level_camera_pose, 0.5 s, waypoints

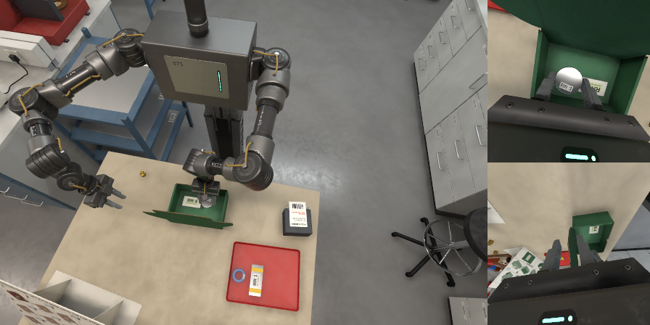R -474 918 293, 39 91 -12, 10 8 99, 30. L -159 1050 336, -5 94 -34, -99 0 15, 49. Base. Camera 2036, 0 89 45, 100 0 0
R381729323539591488510508599030 L460763334495594466401500515049 B500500500

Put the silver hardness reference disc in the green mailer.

R382729323 L435771332495594466401500515043
